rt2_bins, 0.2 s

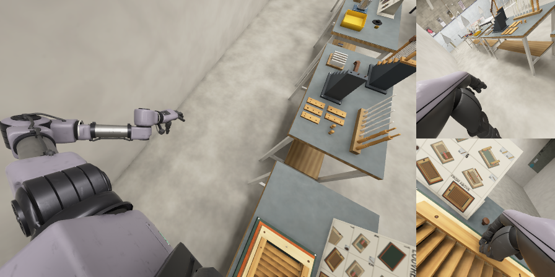R 143 -580 55, 0 0 -100, 19 -98 0, 0, tips 15 42 124, 21 53 125, 5 51 125, -12 42 59, -27 39 53. L 361 437 260, 0 0 -100, -100 0 0, 96, tips 15 12 123, 26 -105 124, 5 -106 125, -16 -106 122, -40 -102 103. Base. Camera 204 40 954, 30 27 -92, 67 -74 0

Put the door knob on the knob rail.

0 128 128 128 128 128 128 255 128 128 128 128 128 128 128 128 128 128 128 129 128 127 129 128 128 128 128 128 128 0 128 128 128 128 128 128 128 128 128 128 128 128 128 128 128 128 128 128
